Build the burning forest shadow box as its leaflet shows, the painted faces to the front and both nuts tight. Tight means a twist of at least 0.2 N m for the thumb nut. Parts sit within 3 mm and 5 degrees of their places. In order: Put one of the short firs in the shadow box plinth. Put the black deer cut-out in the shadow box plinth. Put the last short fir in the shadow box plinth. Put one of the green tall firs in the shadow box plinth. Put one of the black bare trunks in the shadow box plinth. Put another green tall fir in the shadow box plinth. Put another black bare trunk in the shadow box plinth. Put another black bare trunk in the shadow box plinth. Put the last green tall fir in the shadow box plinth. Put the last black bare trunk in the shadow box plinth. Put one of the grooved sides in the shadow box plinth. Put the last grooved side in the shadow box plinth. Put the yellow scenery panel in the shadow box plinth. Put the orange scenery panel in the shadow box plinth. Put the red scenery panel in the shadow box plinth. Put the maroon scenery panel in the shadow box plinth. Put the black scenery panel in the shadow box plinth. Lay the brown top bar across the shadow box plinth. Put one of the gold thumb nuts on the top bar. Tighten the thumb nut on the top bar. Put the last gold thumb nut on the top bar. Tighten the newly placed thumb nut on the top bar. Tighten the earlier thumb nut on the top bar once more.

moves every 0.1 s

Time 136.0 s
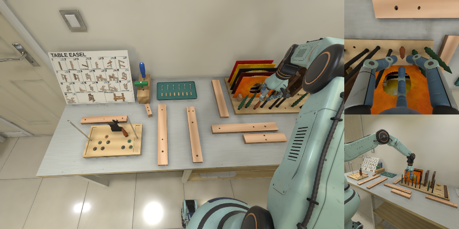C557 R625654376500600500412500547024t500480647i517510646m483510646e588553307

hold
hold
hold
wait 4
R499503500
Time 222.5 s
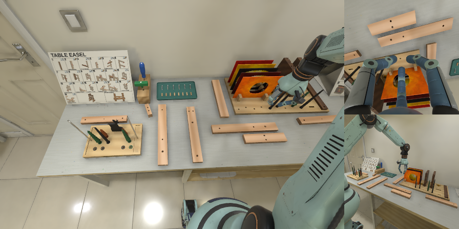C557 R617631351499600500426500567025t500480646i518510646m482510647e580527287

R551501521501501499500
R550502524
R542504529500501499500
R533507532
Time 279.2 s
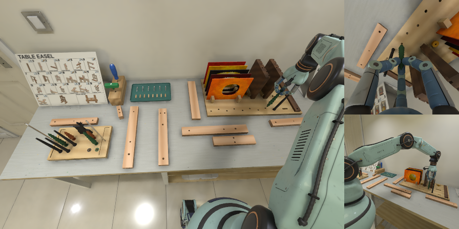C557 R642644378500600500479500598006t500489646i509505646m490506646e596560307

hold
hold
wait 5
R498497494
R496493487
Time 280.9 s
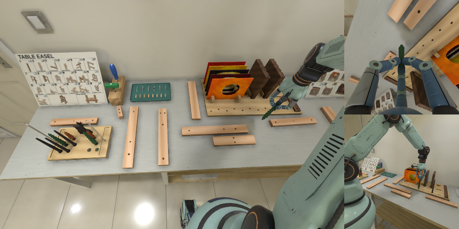C557 R619636349501600501479499598006t500489646i509505646m490505646e581527288

R455496472499501501500
R451498475499502501500
R450500478499502500500
R450500481
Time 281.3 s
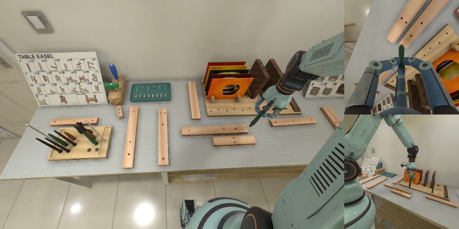C557 R598636338501600500482500598006t500489646i509505646m490505646e570518278

R450500483500501501500
R450499485500502501500
R450499486
R449500486499502501500
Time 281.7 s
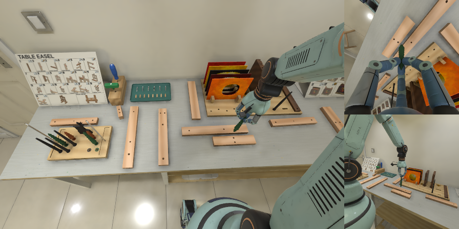C557 R576635332501600501484500599006t500489646i509505646m490505646e561513271

R449500485500502501500
R450500484500502500500
R451501484500502500500
R451502485500502501500
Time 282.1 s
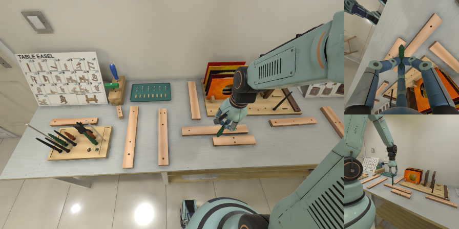C557 R557636326502600501487499599006t500489646i509505646m490505646e554510265

R449501484
R447501483499502501500
R447501483499502501500
R448500485500502501500
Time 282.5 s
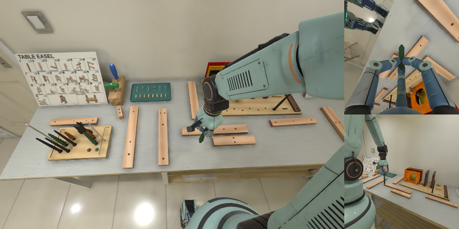C557 R531636318502600501490499599006t500489646i509505646m490505646e548509262

R448501484
R449502483500501501500
R449502482499502501500
R449500482499502501500
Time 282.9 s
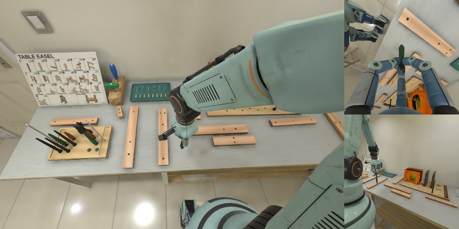C557 R509637310503600501492499600006t500489646i509505646m490505646e542509261

R449498483500502501500
R448498484500502501500
R447499484
R447500485499502501500
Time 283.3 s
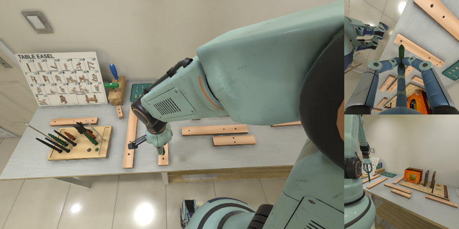C557 R487636303503600501495499600006t500489646i509505646m490505646e533511262

R446500486
R446500488500501501500
R446501492
R446502495
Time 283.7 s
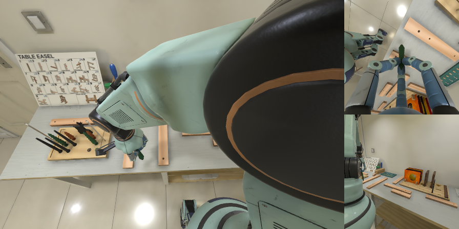C557 R467636299503600501496499600006t500489646i509505646m490505646e521515264

R445503496
R443503495
R446503496i482491488m519490487
R448503497
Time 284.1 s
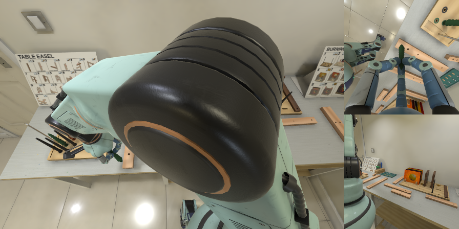C557 R443637297503600501496499600006t500489646i509505646m490505646e506524266

R447503498
R446503499
R448503501
R453504505
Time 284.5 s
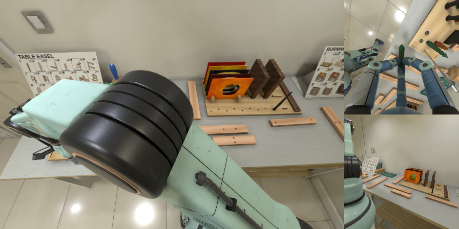C557 R420638297503600501496499600006t500489646i509505646m490505646e491536267

R465505517
R476506529
R486508533
R491509530
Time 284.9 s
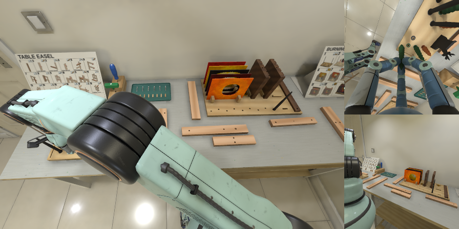C557 R408641308502600501496499600006t500489646i509505646m490505646e482550272

R494507523
R496505515
R498503508
R500501503
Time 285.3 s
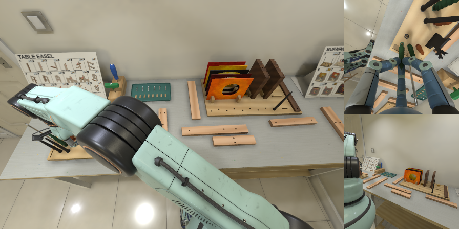C557 R407643314502600501496499600006t500489646i509505646m490505646e480556276

hold
hold
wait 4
Rm520491487
hold
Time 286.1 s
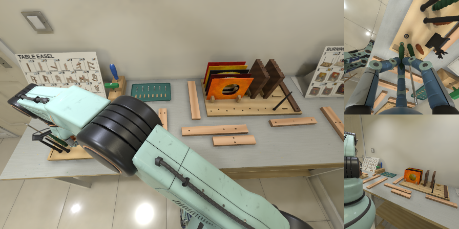C557 R407643314502600501496499600006t500489646i509505646m490505646e480556276

R499502500
R499505500
R499506500
R499506500
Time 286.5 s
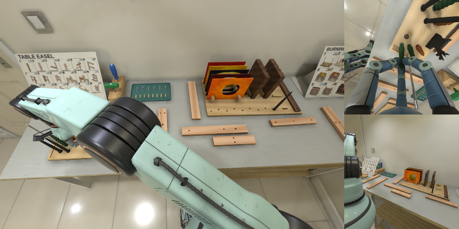C557 R407645314502600501496499600006t500489646i509505646m490505646e480557276

hold
R500501500
hold
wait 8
R501501499
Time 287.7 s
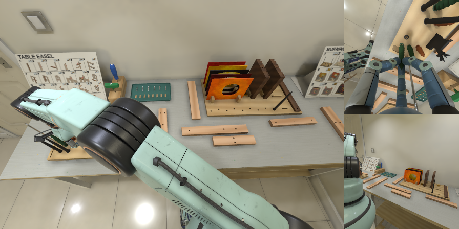C557 R406646314502600501496499600006t500489646i509505646m490505646e480558276

R501502499
R500502500
R500503500
R500503500
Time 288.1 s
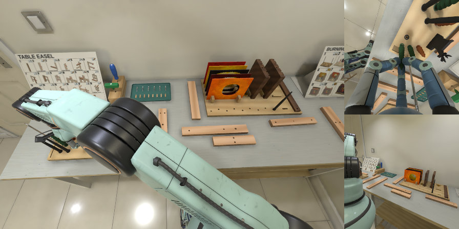C557 R407647314502600501496499600006t500489646i509505646m490505646e480558276

R500503499
R500503500
R500503500
R500503500
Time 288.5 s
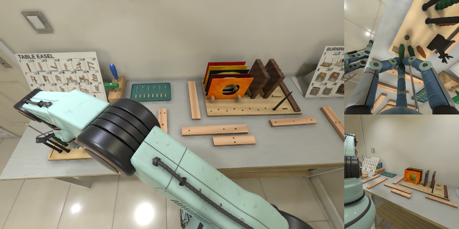C557 R407648314502600501496499600006t500489646i509505646m490505646e479558276

R500503500
R500503500
R500503500
R500503500
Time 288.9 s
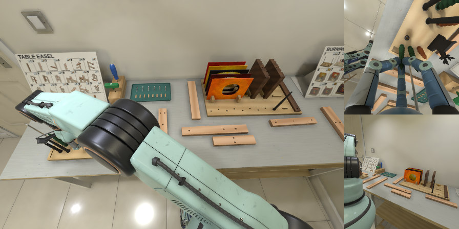C557 R407649314502600501496499600006t500489646i509505646m490505646e479559276

R500503500
R500503500
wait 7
R500500500
hold
hold
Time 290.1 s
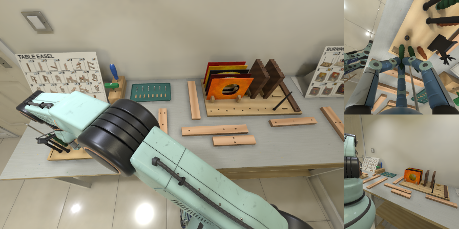C557 R407650314502600501496499600006t500489645i509505646m490506646e479559276

hold
R500501500t500510495i486493491m515493491
R499502500t500503498i495497497m505497497
R499503500t500499500i501500500m499500500
Rt500497500i503501500m497501500
R500503500t500495500i504503500m496503500
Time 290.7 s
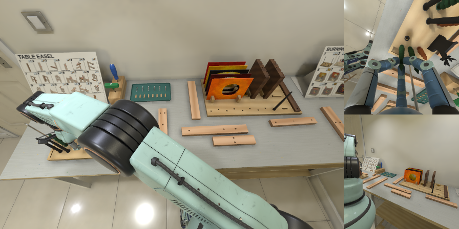C557 R406651314502600501496499600011t500486646i511506646m487507646e479560276

Rt500492500i508505500m494504500
hold
Rt500496501i505503501
Rt500499501
hold
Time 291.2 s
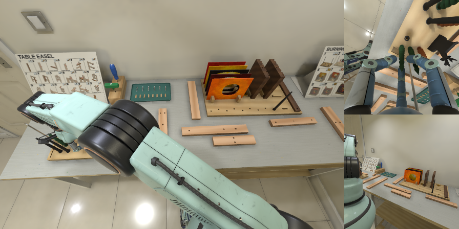C557 R406651314502600501496499600026t500479646i518510647m482510646e479560276

hold
hold
R501494501
R502488502
R502479502
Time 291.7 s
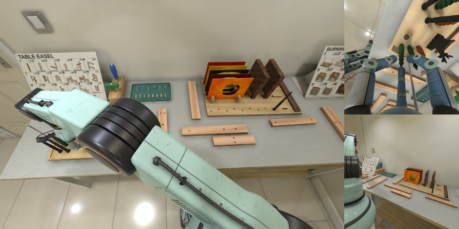C557 R407648314502600501496499600026t500479647i518511647m482510646e480558276

R501473500
R503469489
R508470477
R515476468
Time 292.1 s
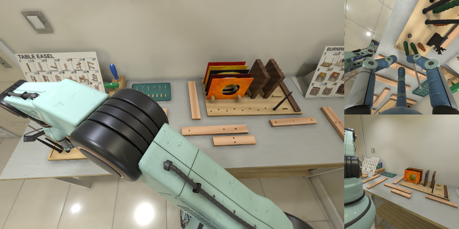C557 R409634308501600501496499600026t500479647i518511647m482510646e483549273

R523485465
R535491476499497500500
R546494491499494500500
R552498502499494500500
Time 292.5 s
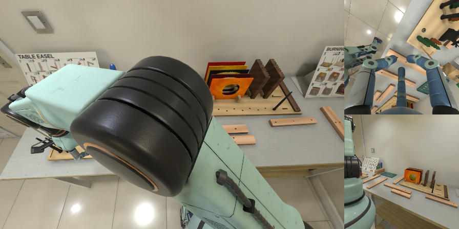C557 R423631300501600501492499600026t500479647i518511647m482510646e495532267

R555500507499494500500
R556499507499493499500
R555497506499493499500
R555498506500493500500
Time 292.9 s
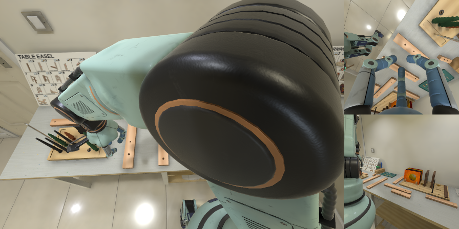C557 R450630302500600500481500598026t500479647i518511647m482510646e511521267

R554499506500494500500
R553499506499494499500
R552499507499494499500
R554499510500494499500
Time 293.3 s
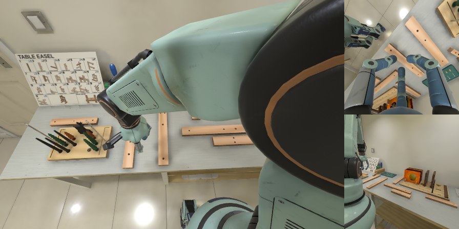C557 R470630304499600500473500596026t500479647i518511647m482510646e526514264

R554498512500495499500
R554499514500496499500
R553500514500497499500
R553501515500497499500
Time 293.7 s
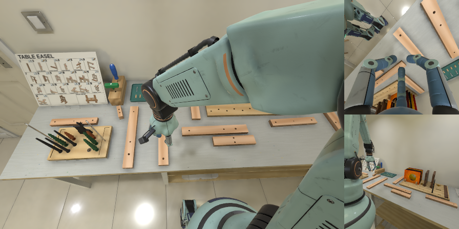C557 R494630310499600500466500594026t500479647i518511647m482510646e538510261

R552501515500496499500
R552500516500496499500
R551500517500496499500
R552501518501496499500
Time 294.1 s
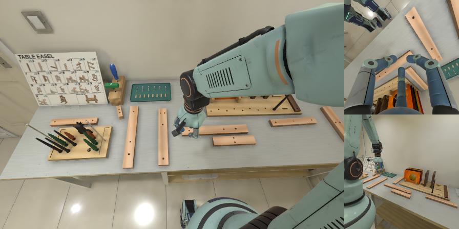C557 R516630316499600499461500592026t500479647i518511647m482510646e545508259

R553501518501497498500
R552501519500497498500
R552502521500496499500t500501500i498499500m501500500
R553502521500496499500i499499500
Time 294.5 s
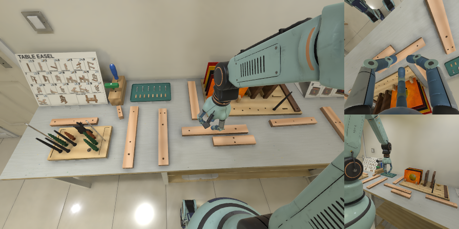C557 R542631325499600500455500589025t500480647i518510647m482510646e550509261

R554501520500497499500
R554501518501497499500
R553502518501496498500
R552501518500496498500
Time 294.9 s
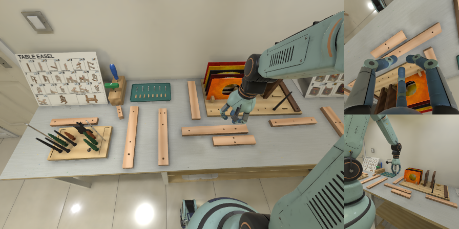C557 R565631332499600500450500587024t500480647i517510647m483510646e556511267

R552499519500496499500
R553499520500496499500
R553499520500497499500
R552500519500497499500
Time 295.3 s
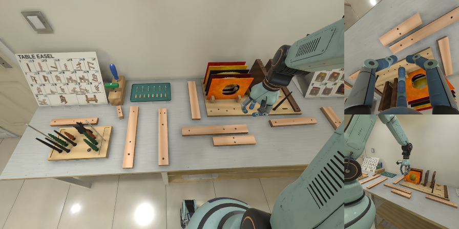C557 R585631339499600499446500584024t500480647i517510647m483510646e564515274

R551501518501496499500
R551501519501496499500
R553501519500496499500
R552503519500497499500
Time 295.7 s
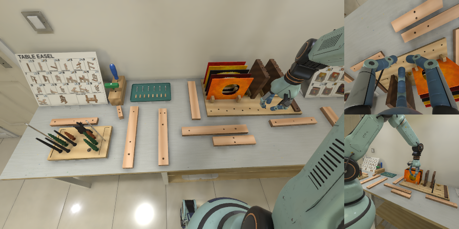C557 R610631347499600500440500580024t500480647i517510647m483510646e574521282

R552503518500497499500
R552502517500496499500
R553501516501496499500
R554502516501496499500
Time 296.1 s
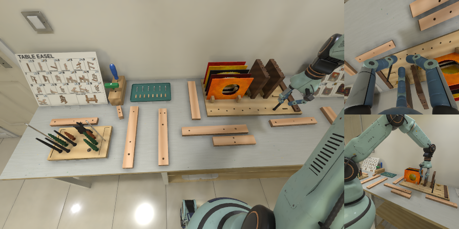C557 R633632354500600500436500577024t500480647i517510647m483510646e586531289

R552503517501497499500
R545504524500497499500
R534505530
R522507531
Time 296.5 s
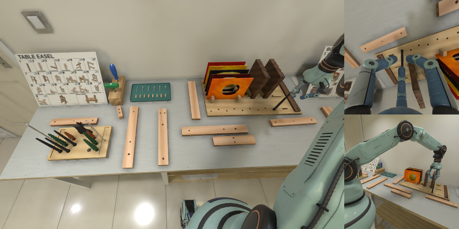C557 R651634365500600499433501575024t500480647i517510647m483510646e598548297

R512508528
R506506523
R503504517501500500500
R501502509
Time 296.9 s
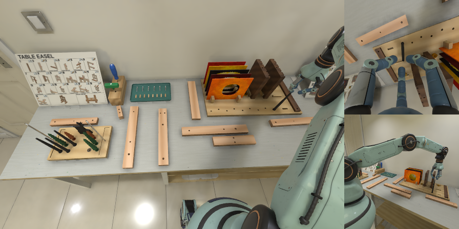C557 R654636373500600499433500575024t500480647i517510647m483510646e602563304

R500501503
R500499501
hold
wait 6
R500502500
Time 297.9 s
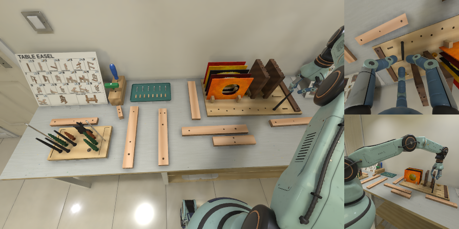C557 R654636374500600500433500575024t500480647i517510647m483510646e602564304

R499504501
R498507502
R498509502
R498512501
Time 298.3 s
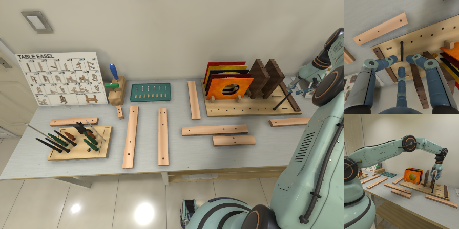C557 R653638375500600500433500575024t500480647i517510647m483510646e602565305

R499514501
R500513501
R501510500
R500507500
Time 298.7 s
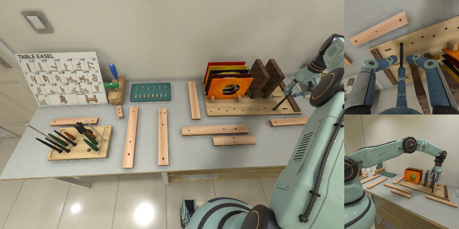C557 R653644375500600500433500575024t500480647i517510647m483510646e603566306

R500505500
hold
R500501500
hold
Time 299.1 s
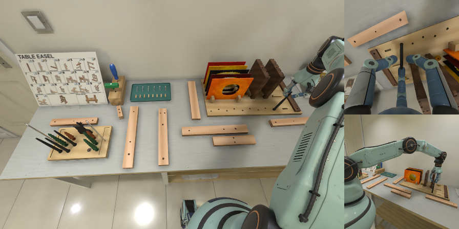C557 R653645375500600500433500575024t500480647i517510647m483510646e603567306

hold
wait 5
R500498500t500502500i498499500m502499500
R500497500t500504499i495497498m504498499
Rt500505500i496498500m503498500
